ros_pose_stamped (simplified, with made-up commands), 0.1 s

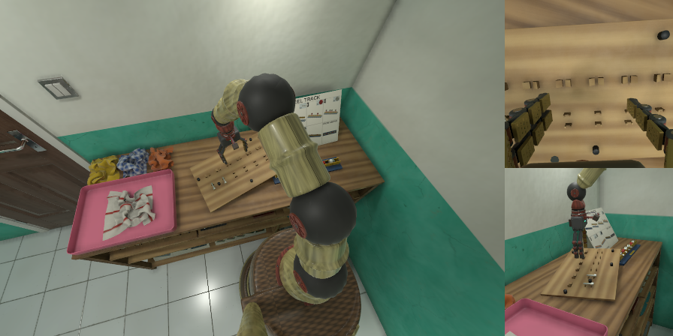R 620 119 121, -1 -12 -99, 26 -96 11, 109. Base. Camera 45 178 931, 50 -13 -85, -25 -97 0
pose: {position: {x: 0.6204, y: 0.1190, z: 0.1208}, orientation: {x: 0.990, y: 0.128, z: -0.013, w: 0.057}}
gripper: {position: 0.1093}
base: {forward: 0.0000, left: 0.0000, turn_left: 0.000}

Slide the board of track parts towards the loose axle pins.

pose: {position: {x: 0.6318, y: 0.1353, z: 0.1007}, orientation: {x: 0.989, y: 0.137, z: -0.009, w: 0.059}}
